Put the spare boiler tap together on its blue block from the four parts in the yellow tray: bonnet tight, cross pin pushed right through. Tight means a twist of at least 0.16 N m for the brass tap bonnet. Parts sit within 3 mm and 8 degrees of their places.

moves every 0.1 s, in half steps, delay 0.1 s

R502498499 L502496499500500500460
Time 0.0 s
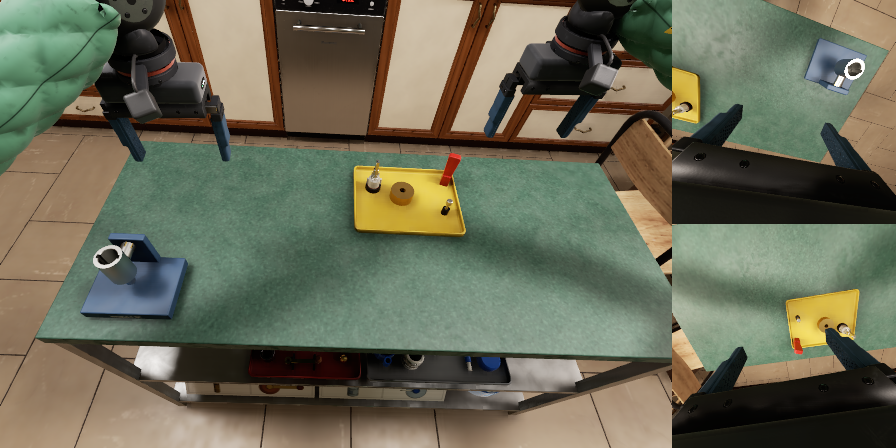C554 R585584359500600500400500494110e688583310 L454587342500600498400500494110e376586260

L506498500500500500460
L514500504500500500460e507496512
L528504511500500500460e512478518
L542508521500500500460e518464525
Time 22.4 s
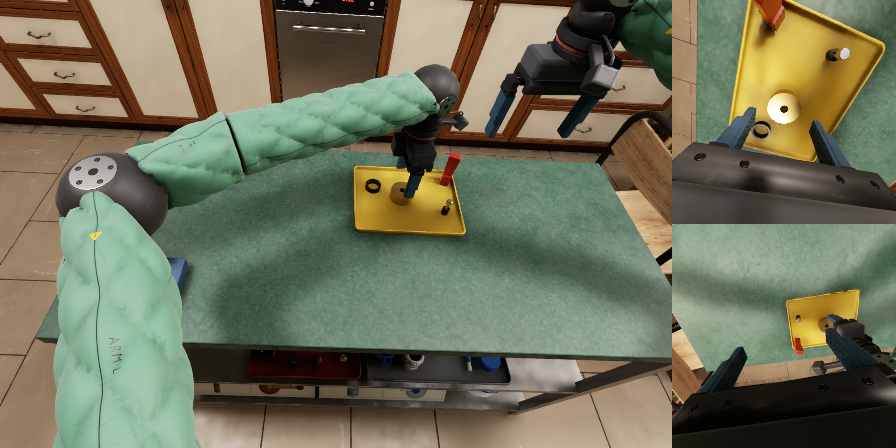C554 R585584359500600499400500494110e688582311 L551639380501600500510500401075e442583316

hold
hold
L499498498
hold
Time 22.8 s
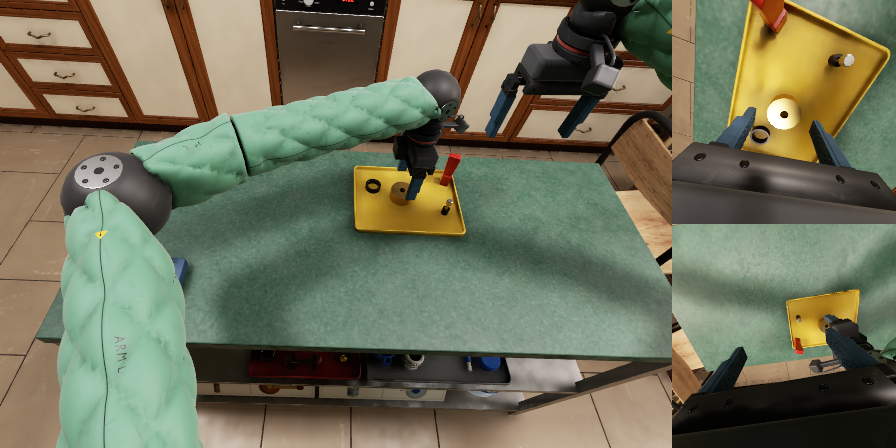C554 R585584359500600500400500494110e688582310 L552639380501600501511501401075e442582316

hold
L497498497
hold
L496498499
hold
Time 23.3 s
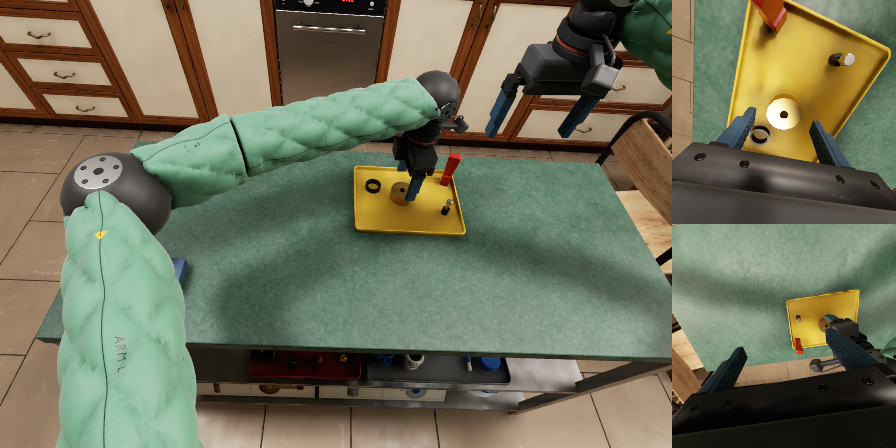C554 R585584359500600499400500494110e688582311 L551639380501600501511501401075e442582316

hold
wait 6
L499500498
L497504497
L497512497
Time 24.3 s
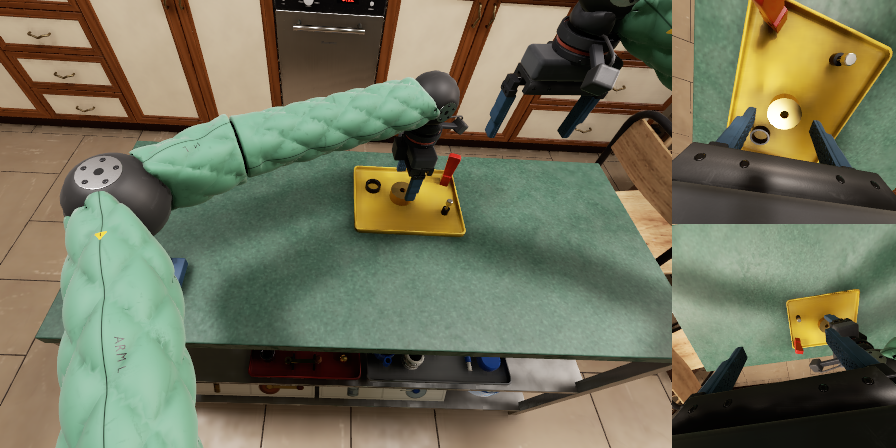C554 R585584359500600500400500494110e688582311 L551640380501600501511501401075e441583316

L499518498499500498500
L499524498
L499526498
L499526496
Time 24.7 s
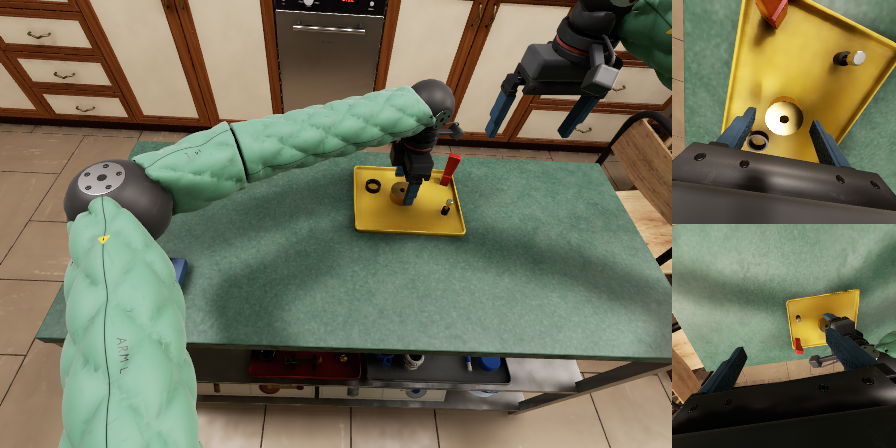C554 R585584359500600499400500494110e688582311 L551645380502600500511500401075e441586316

L499522496
L497516497
L496508499
L498502499
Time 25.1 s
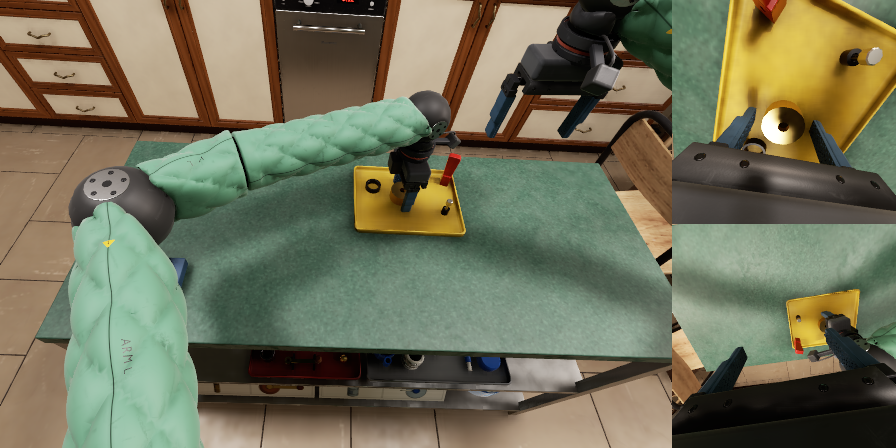C554 R585584359500600499400500494110e688582311 L551649380502600500511500401075e441588316

hold
hold
L499496498
L499496498500500500496
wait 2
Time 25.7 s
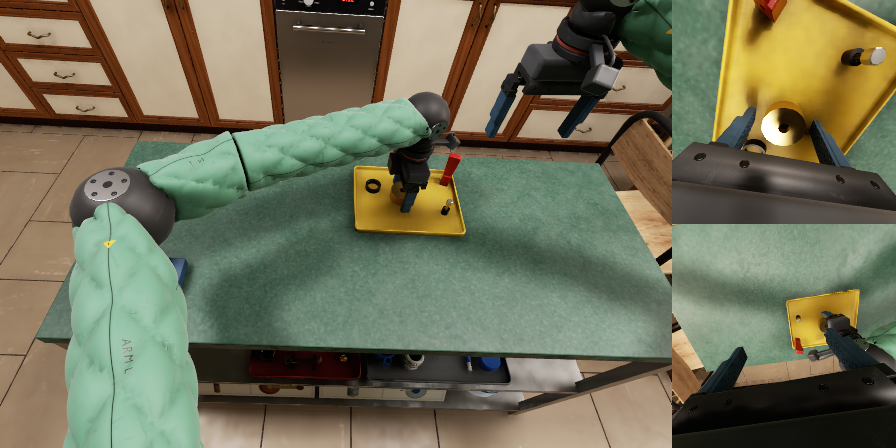C554 R585584359500600500400500494110e688582311 L551649380502600500511500401074e441589316

L499496498500500500496
hold
L499496498500500500496
hold
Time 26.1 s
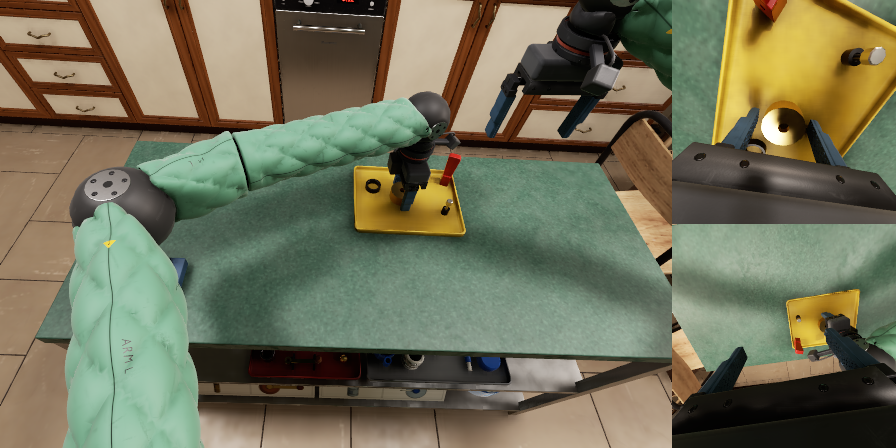C554 R585584359500600499400500494110e688582311 L551649380502600500511500401064e441588316

L499498498500500500496
hold
L498498499500500500496
hold
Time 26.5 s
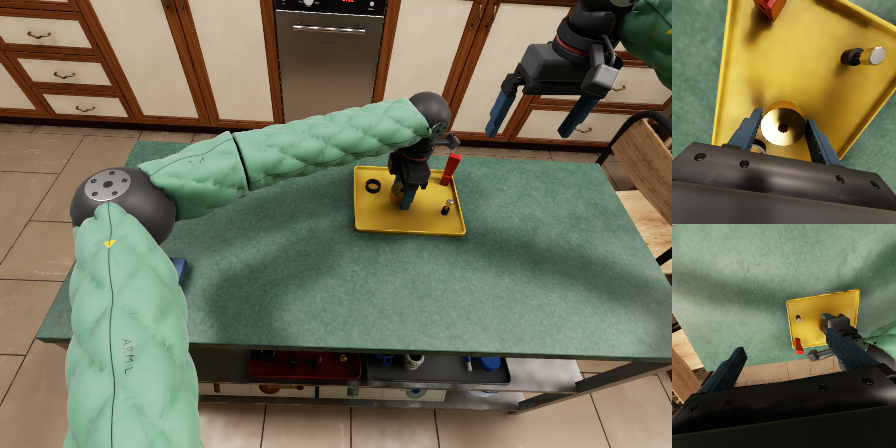C554 R585584359500600499400500494110e688582311 L551649380502600500511500401056e441589316

L499496498501500498496
hold
L499496498500500500496
hold
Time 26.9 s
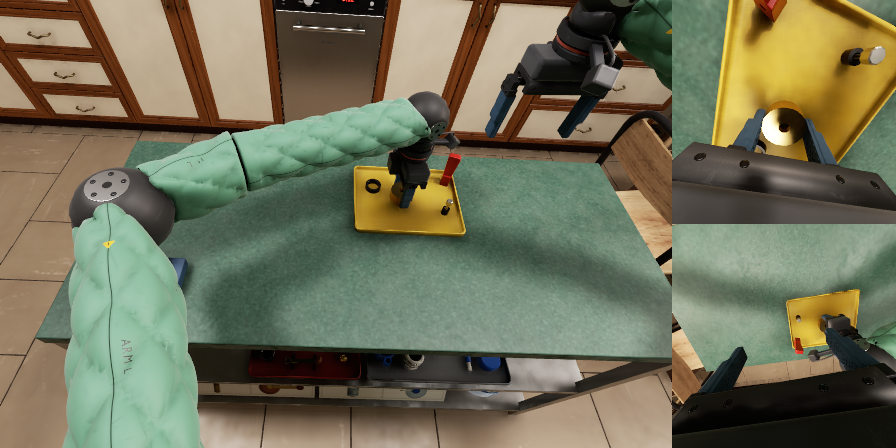C554 R585584359500600499400500494110e688582311 L551649380502600500511500401051e441589316

hold
hold
hold
L499488498
L499478498
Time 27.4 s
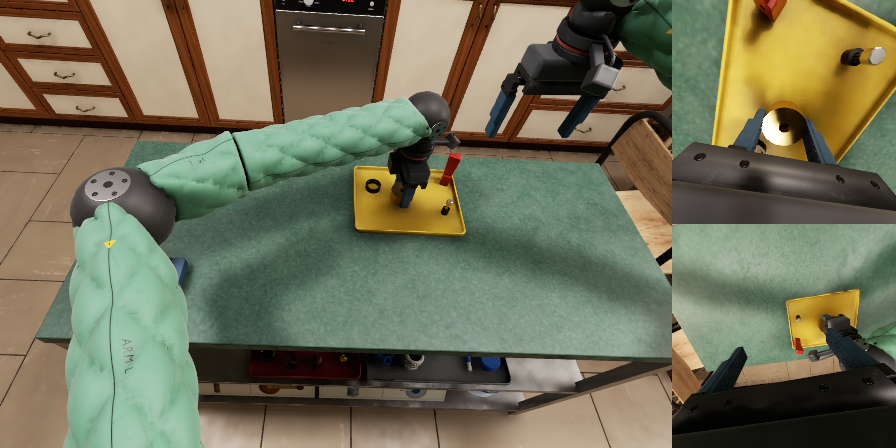C554 R585584359500600499400500494110e688582311 L551648380502600500511499401051e441588316

L501458498e508482502
L499444498
L491432494
L476436488500498500500
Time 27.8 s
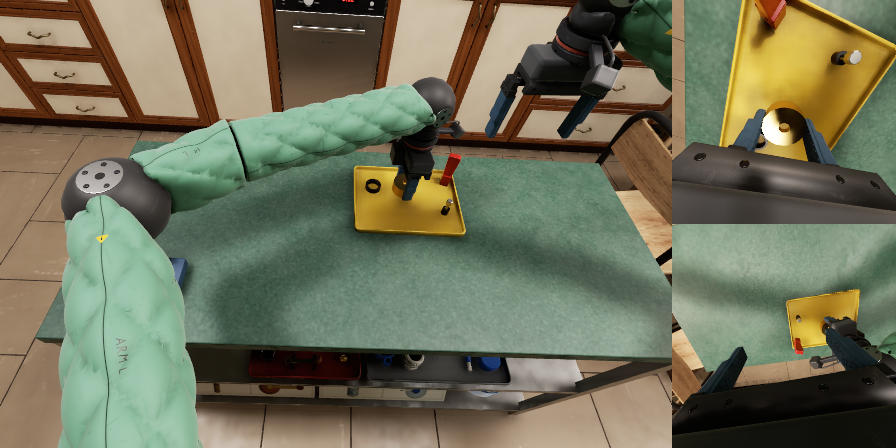C554 R585584359500600499400500494110e687583311 L551639380502600500511500401051e440583316

L456448478500496500500
L440462470500494500500
L430472467500492500500e440492470
L426476466500492500500
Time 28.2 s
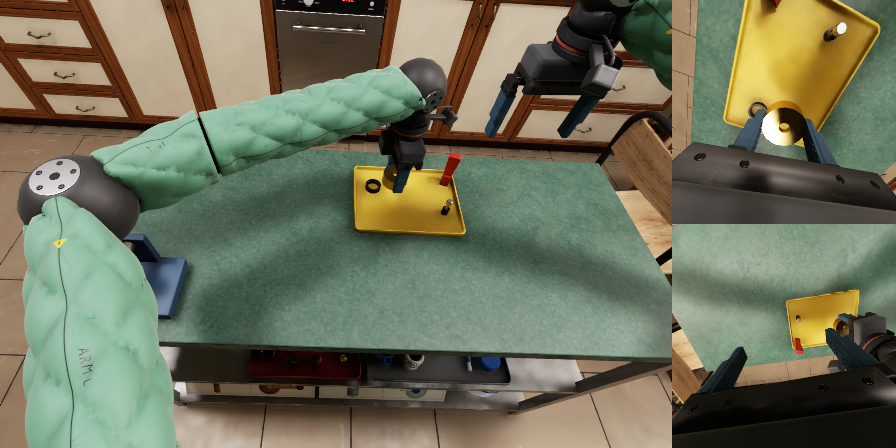C554 R585584359500600499400500494110e687583311 L540631375502600500515500401051e430579310

L425476464500492500500
L425480464498492499500
L427478464498492499500
L425476464500490500500
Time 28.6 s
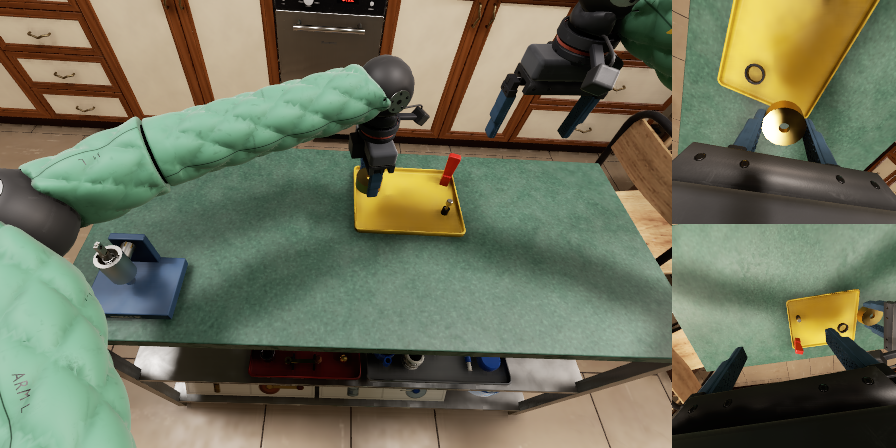C554 R585584359500600500400500494110e688582310 L525627368502600500520500402051e416578302

L427476464500492500500e445498459
L427478464499492502500e447492457
L429478465498492501500
L428476467500492500500
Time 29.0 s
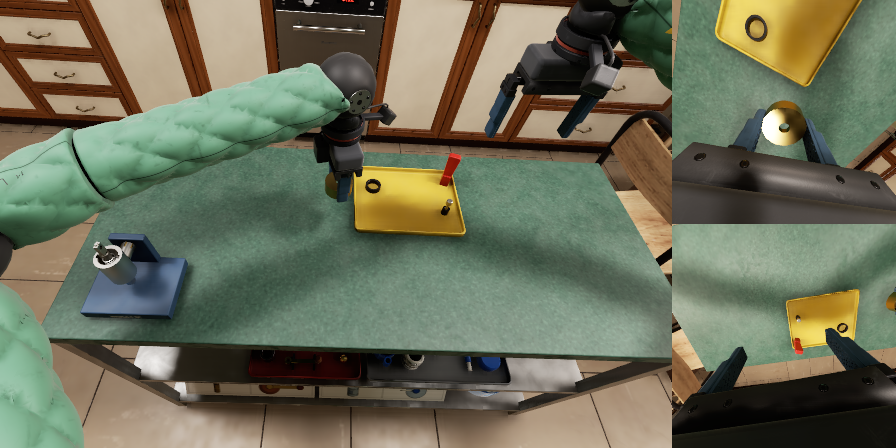C554 R585584359500600500400500494110e688582310 L509623361502600501526500404051e403576292

L426476466500492500500
L424476466500492500500
L429478465498492499500
L429478465498492499500e455498449
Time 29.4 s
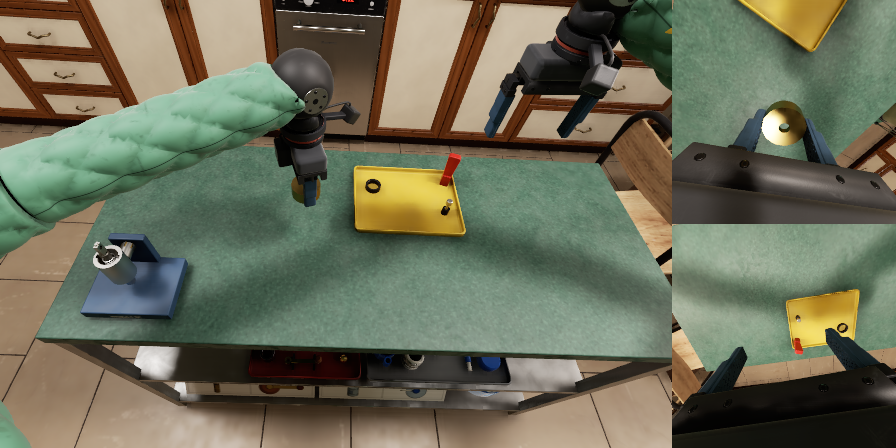C554 R585584359500600500400500494110e688582311 L492618353503600500532500405051e391577280

L431478465499492502500
L429474465499492502500
L429478463500492500500
L429478463500492500500
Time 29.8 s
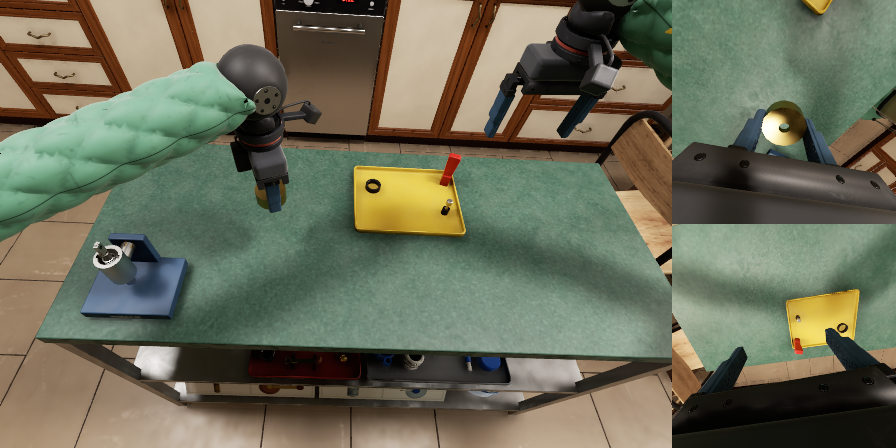C554 R585584359500600500400500494110e688582311 L477614346502600501538500407051e382576267

L427476462500492500500
L431474465500492500500
L430476467499492502500e470498447
L431478465499492502500
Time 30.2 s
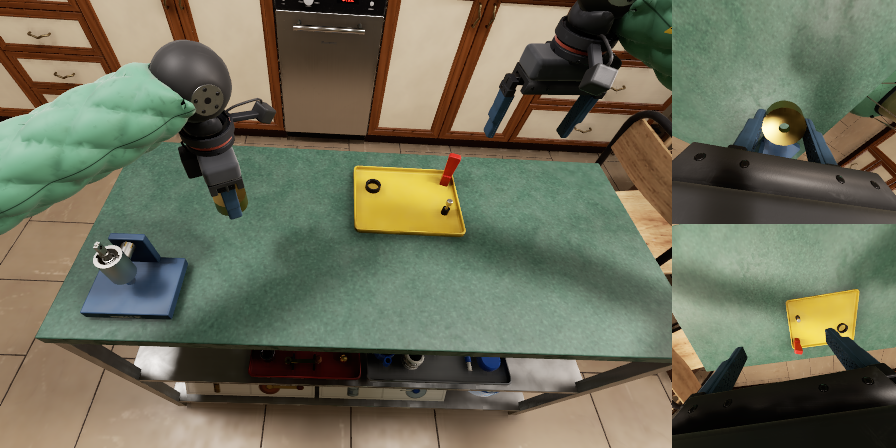C554 R585584359500600500400500494110e688582310 L462610339502600501543500410051e373577254

L431476465500492500500
L431476463500492500500
L429476465498492499500
L429476465498492501500
